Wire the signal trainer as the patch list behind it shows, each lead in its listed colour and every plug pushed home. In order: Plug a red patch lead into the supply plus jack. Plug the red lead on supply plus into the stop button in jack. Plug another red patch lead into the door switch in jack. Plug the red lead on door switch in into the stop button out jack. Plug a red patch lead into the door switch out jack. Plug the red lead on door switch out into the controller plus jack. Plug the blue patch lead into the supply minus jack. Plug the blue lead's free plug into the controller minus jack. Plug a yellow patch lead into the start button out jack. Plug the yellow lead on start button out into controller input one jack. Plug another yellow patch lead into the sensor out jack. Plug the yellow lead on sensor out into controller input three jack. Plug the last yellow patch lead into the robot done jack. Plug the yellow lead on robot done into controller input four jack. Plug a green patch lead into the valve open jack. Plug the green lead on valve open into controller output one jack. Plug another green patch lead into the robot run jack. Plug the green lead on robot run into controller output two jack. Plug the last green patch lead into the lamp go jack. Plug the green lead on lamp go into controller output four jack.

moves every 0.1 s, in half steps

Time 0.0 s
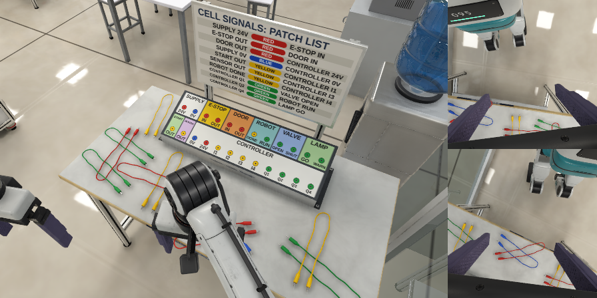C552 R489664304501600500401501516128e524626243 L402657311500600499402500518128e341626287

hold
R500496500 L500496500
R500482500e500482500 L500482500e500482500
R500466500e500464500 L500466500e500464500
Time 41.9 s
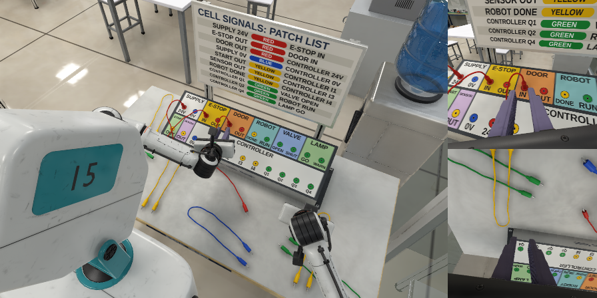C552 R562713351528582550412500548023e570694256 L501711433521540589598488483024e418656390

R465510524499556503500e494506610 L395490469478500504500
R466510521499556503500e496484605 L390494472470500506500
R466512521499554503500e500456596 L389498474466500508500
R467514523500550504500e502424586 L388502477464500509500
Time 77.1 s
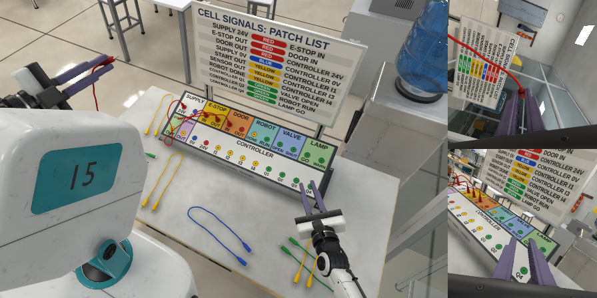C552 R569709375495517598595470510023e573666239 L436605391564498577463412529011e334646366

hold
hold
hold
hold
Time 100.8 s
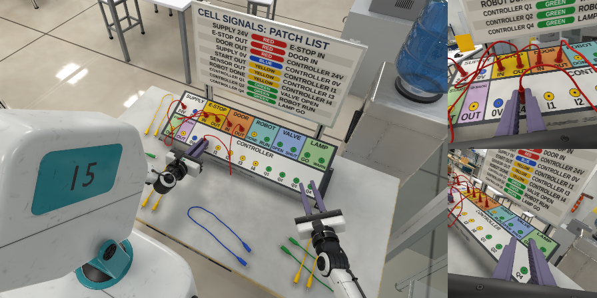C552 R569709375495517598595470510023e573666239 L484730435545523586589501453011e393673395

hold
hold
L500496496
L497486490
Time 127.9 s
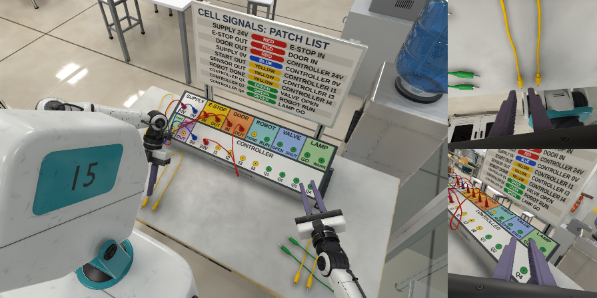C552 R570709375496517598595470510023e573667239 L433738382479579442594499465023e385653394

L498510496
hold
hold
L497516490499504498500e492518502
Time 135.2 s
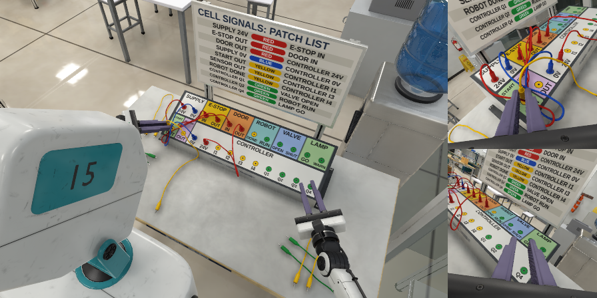C552 R569709375495517598595470510023e573666239 L446727453585534539531527409011e342678375

L501502497
L503504496
L504506498
L502506499
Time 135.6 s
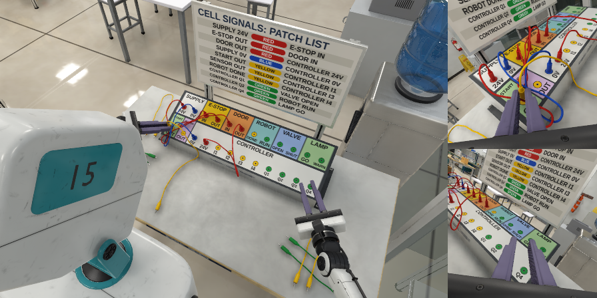C552 R569709375495517598595470510023e573666239 L446728452585534539531527409011e342679375

L502512504
L503522505
L508536507
L509544509
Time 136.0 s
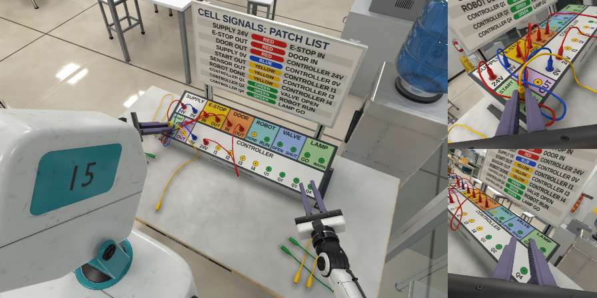C552 R569708375495517598595470510023e573666239 L447730454586532540532527409011e343682375

L506540508
L504532504
L502518499
L500504496
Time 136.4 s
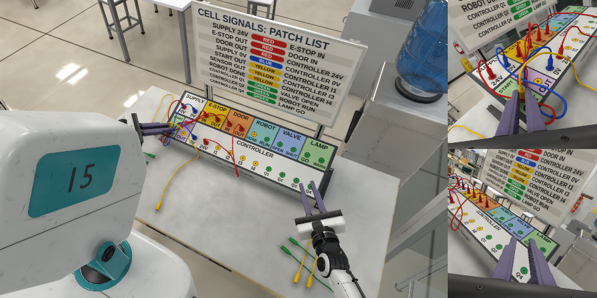C552 R569709375495517598595470510023e573666239 L447731454586531540532527409011e344683375

L500500496
L500500496
hold
hold
L500500496500502500515
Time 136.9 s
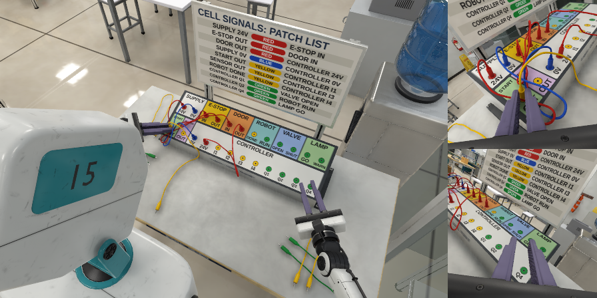C552 R569709375495517598595470510023e573666239 L447731454585534540532527409011e343681376

L500500496500502500512
hold
hold
hold
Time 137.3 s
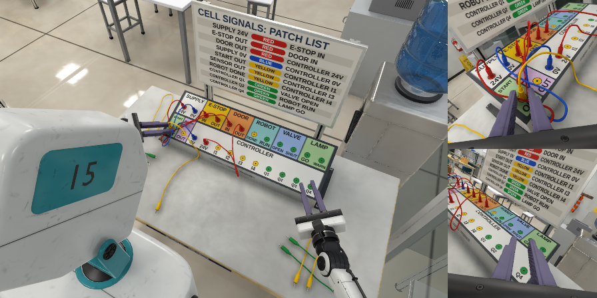C552 R569709375495517598595470510023e573666239 L447731453586534540531527409026e343682375

hold
L488492493
L464478482
L443466470
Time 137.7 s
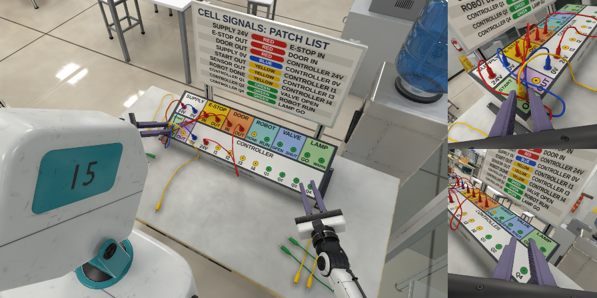C552 R569709375495517598595470510023e573666239 L443729451585534540531527409023e340679373

L429464459498500501500
L437472444489498496500
L462478427475492490500
L487488424466484486500
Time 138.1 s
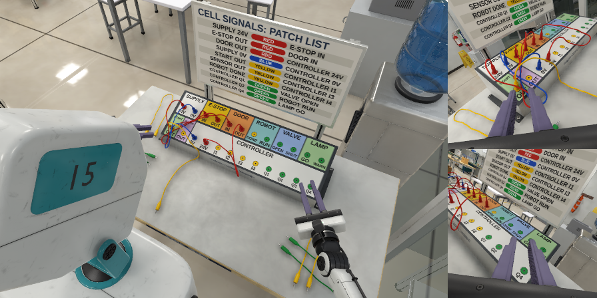C552 R569709375495517598595470510023e573666239 L431722439585535539535518408023e328670362

L502496437462476481500
L506500453465476484500
L503502470473480491500
L503502479479484493500
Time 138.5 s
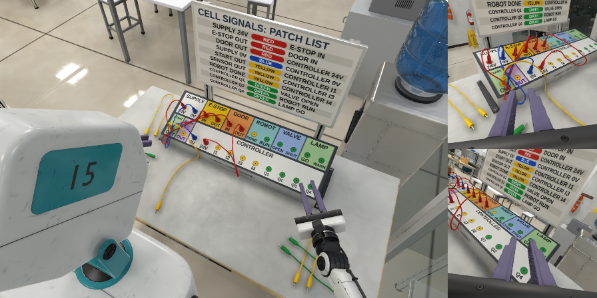C552 R569709375495517598595470510023e573666239 L432721428582536545551490415023e324665356

L504504480481486494500
L504502480484484495500
L502502477479474497500
L503502474470462499500e496504496
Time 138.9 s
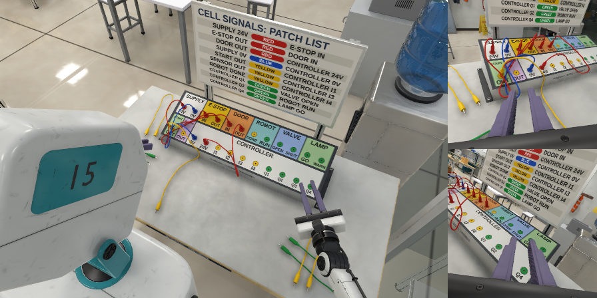C552 R569709375495517598595470510023e573666239 L432721423576541551563476426023e323664354

L506502472464460504500e504508509
L509504469458464510500
L508502471457472517500
L507504470453480523500
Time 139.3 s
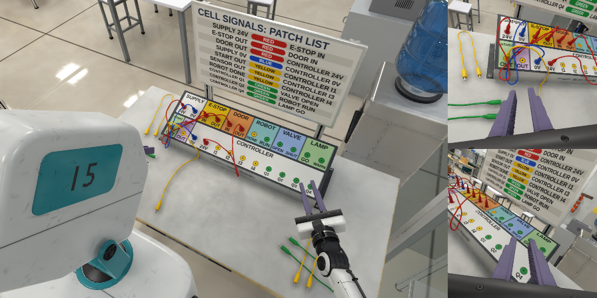C552 R569709375496517598595470510023e573667239 L434721418557561554582463456023e326666358

L508504467452490526500
L508504467451500527500e551492566
Re503494501 L509504464451504527500e559468565
L510502462451506527500
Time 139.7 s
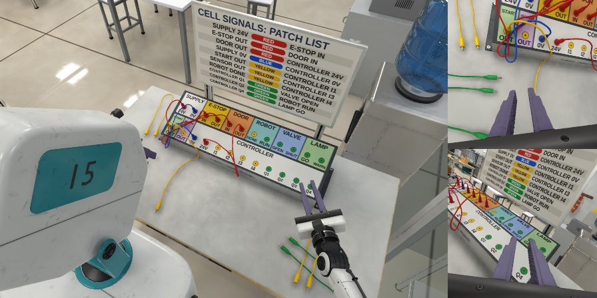C552 R569708375495517598595470510023e573666239 L437721410541587528590467471023e337665372

L510506457450504525500
L513506454449500523500
L514506451448498521500
L515508450448498521500
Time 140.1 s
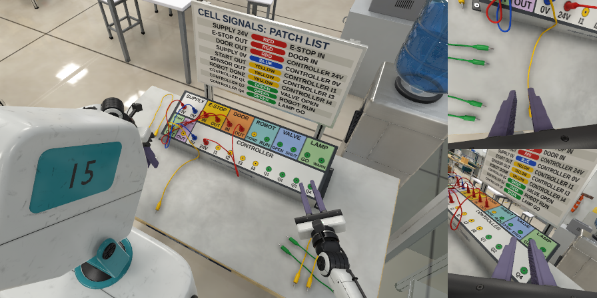C552 R569709375496517598595470510023e573666239 L439722401525596491595474482023e351664384

L514512451449502523500e576502541
L514516451452508524500e581502538
L513518454454514525500e587506533
L511522454455516527500e596520526
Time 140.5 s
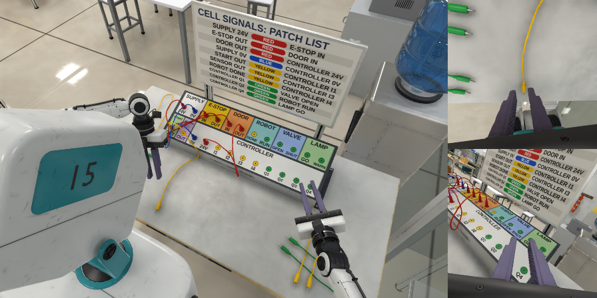C552 R569709375496517598595470510023e573667239 L443726390506589455598486484023e369665392

L508534449458514528500e592530519
L507548441462512528500
L501552453476508519500
L498548470491504509500
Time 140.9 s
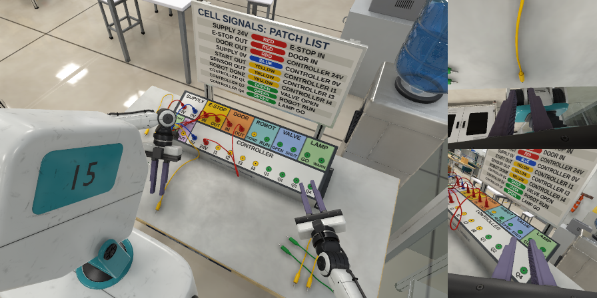C552 R570709375496517598595470510023e573667239 L444735379485572432597499477023e386673394

L497532486
L500512496500500500500
hold
hold
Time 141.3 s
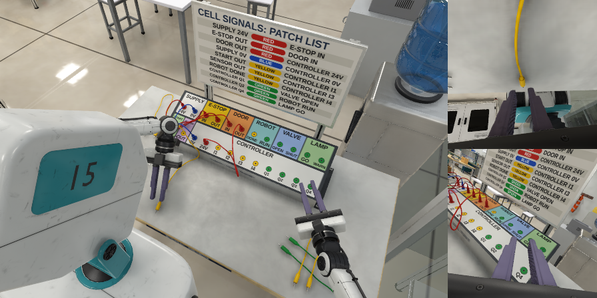C552 R569709375496517598595470510023e573667239 L444739377484571432597500477023e387675394

L501518493500502500500
L501534484
L502536486
L501528493
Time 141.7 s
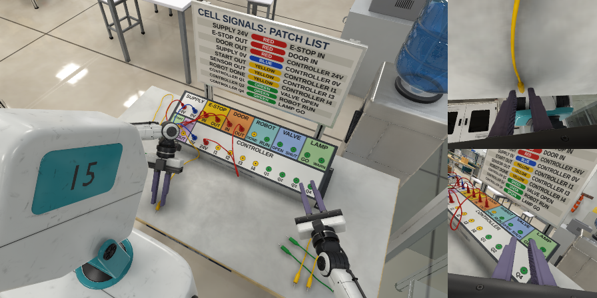C552 R569709375495517598595470510023e573667239 L444745375483571432597500476023e388678394

L500516500
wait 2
L500500500
L500500500500500500477
hold
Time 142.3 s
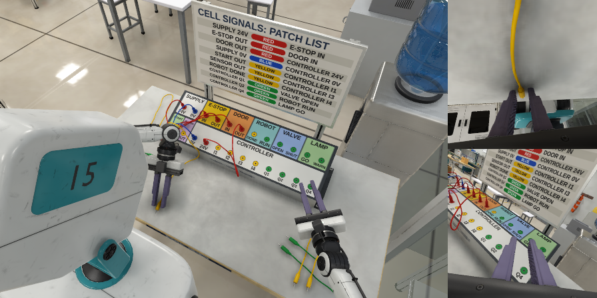C552 R569709375495517598595470510023e573667239 L444747375483571432597500476023e388679393

hold
hold
hold
hold
L500496500
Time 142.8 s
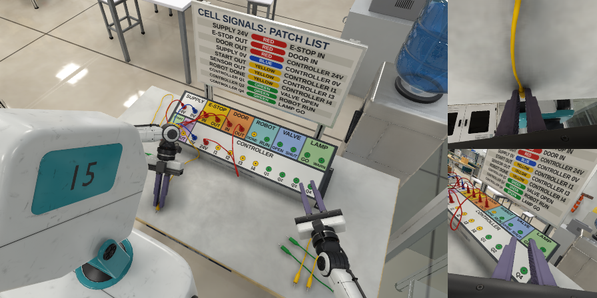C552 R569709375495517598595470510023e573667239 L444747375483571432597500476012e388679393

L504470504e502480504
L510442511502500499500e503468505
L520426522516500497500e494454505
L527422527530498492500e485440505
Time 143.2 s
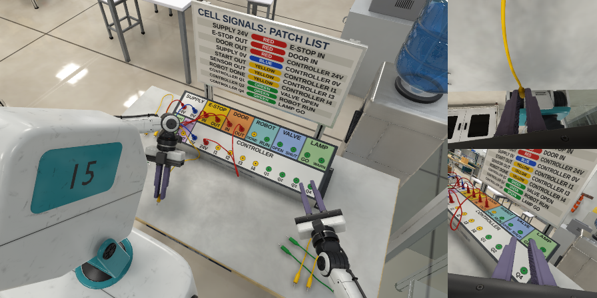C552 R569709375495517598595470510023e573666239 L448734378485577438597500476012e388673394

L535430530541496489500e479434503
L537446529547496488500
L537454531551494486500
L539456534551494486500
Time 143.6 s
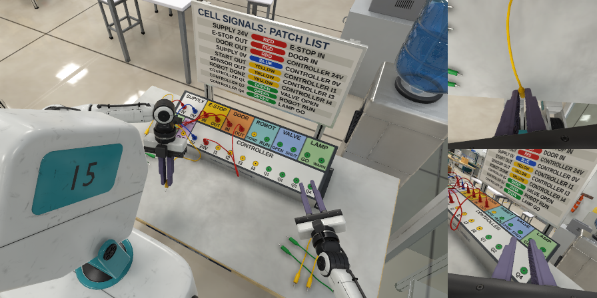C552 R569709375495517598595470510023e573667239 L455722385495595470598498480012e384660394

L542460535551496486500
L545464533552496488500
L545468536552494488500e513452494
L541472538552494488500e517458494
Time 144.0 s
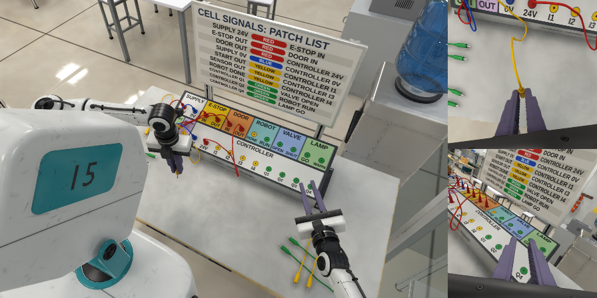C552 R569709375495517598595470510023e573667239 L465714392505599510598497483012e385650393

L540474540551496486500e521468494
L541474542553496485500
L543474541553496485500
L541476542552496488500
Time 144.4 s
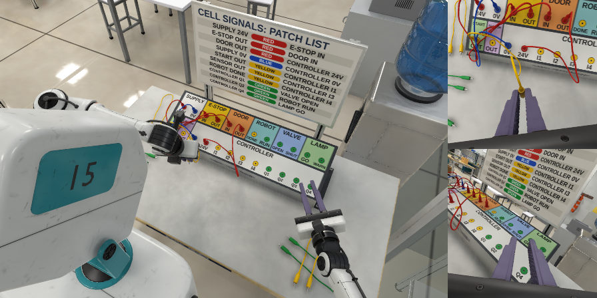C552 R569709375495517598595470510023e573667239 L474709401514587548598493484012e391644392

L544476543552494488500
L548480543554494487500
L551484544554496487500
L552492546551496486500
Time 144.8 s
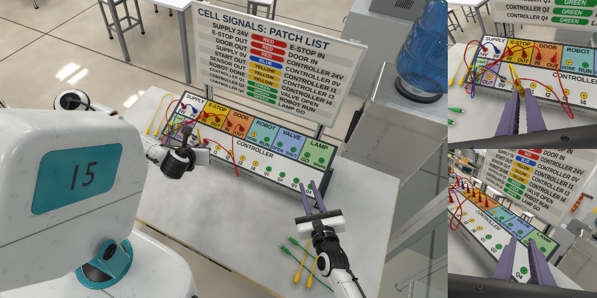C552 R569709375496517598595470510023e573666239 L485705410518560578598490484012e404642391

L548516548546496489500
L543540546538498490500
L533568540521500494500
L520586532508500498500e534554497
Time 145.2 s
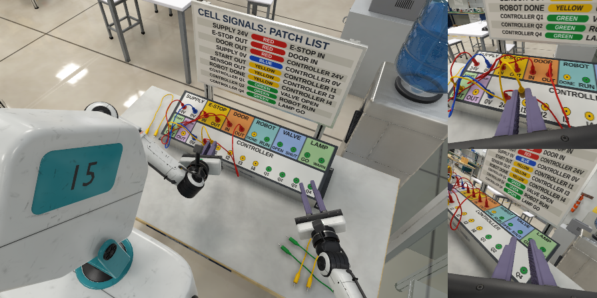C552 R570709375496518598595470510023e573666239 L493716420520539590598488484012e418652389

L511580528
L506560521
L501532511
L499512503
